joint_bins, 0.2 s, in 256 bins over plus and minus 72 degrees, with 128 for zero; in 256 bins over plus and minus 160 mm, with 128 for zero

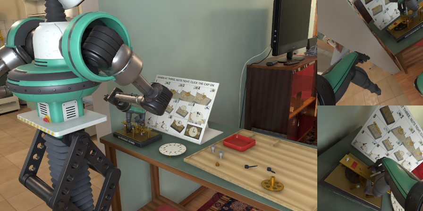R joints 47 4 -89 85 6 -84 88, 409 109 880, 6 -4 -100, 100 -4 7, 15, tips 17 25 106, 17 67 107, 6 44 67, -10 41 58, -21 40 53. L joints -57 20 37 139 45 -54 -8, 229 381 942, 0 1 -100, -100 0 0, 96, tips 15 12 123, 21 -106 124, 4 -106 125, -13 -107 122, -28 -104 102. Torso joints 396. Base. Camera -470 -890 1390, 69 66 -29, 68 -73 -5

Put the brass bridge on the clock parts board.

128 128 128 129 128 128 128 1 128 128 128 128 128 128 128 128 126 128 129 127 128 128 128 128 128 128 128 128 128 128 255 128 128 128 128 128 128 128 128 128 128 128 128 128 128 128 128 128 128 128
